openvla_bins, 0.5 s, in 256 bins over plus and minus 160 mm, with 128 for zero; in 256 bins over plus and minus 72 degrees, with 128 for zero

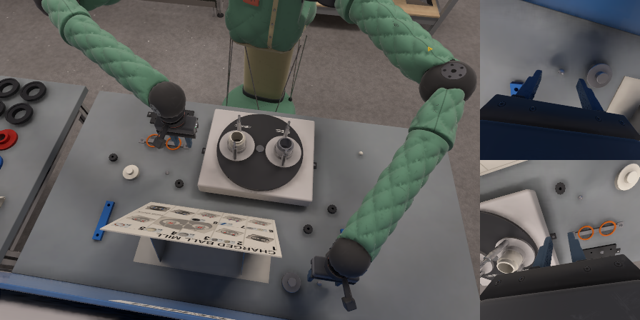R -178 -55 862, 0 45 89, -99 -13 6, 30. L 241 343 788, -3 60 80, -99 -13 6, 68. Base. Camera 903, 0 -45 -89

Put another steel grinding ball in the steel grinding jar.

73 177 166 128 128 128 71 128 128 128 128 128 128 158 128 128 128
